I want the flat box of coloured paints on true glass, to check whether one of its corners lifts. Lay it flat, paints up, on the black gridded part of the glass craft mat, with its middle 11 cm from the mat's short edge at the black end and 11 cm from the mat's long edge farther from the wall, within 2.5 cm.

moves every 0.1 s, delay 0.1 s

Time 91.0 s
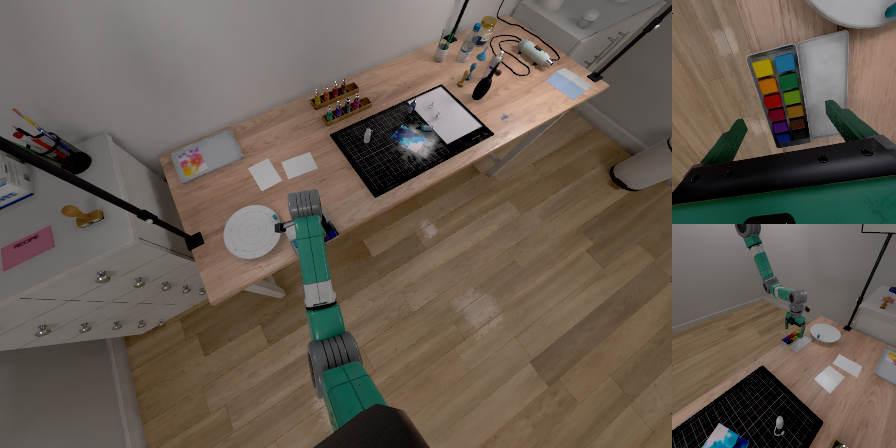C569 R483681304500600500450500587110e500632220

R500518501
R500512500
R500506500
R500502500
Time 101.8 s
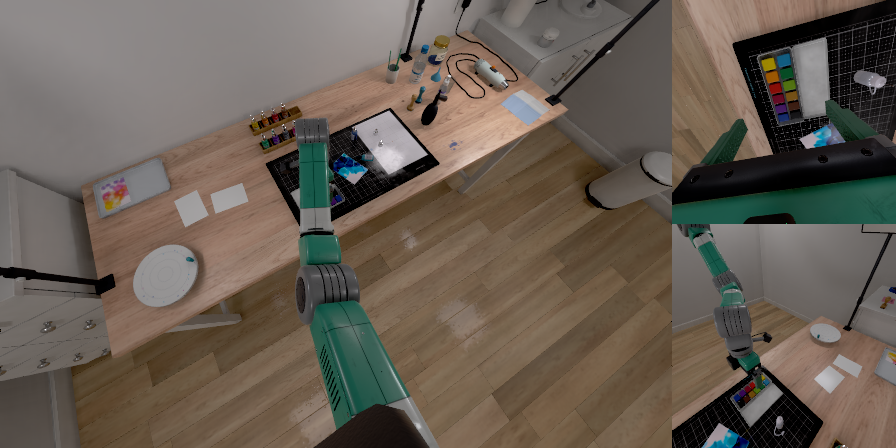C569 R488659338500600500450500587110e497606252

hold
hold
hold
hold
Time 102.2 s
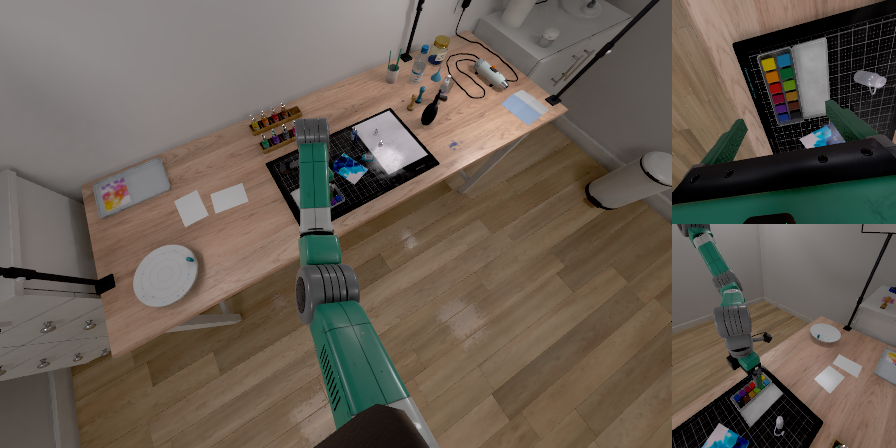C569 R488659338500600500450500587110e497606252

hold
hold
hold
hold
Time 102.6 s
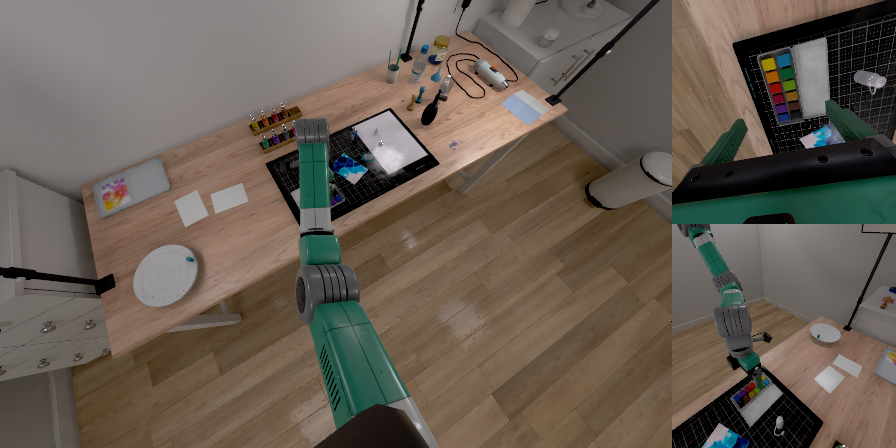C569 R488659338500600500450500587110e497606252

done
